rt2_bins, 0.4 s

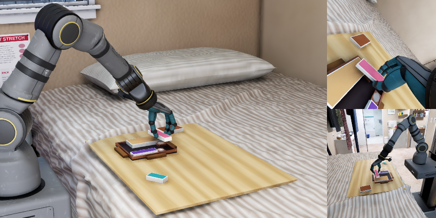R 520 137 55, 1 1 -100, 100 7 1, 22, tips 13 23 104, 18 57 105, 4 57 105. Base. Camera -90 -1203 546, 40 87 -27, 91 -42 -2

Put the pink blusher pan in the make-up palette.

0 70 138 123 130 128 114 234 128 128 128 128 128 128 128 128 128 128 128 128
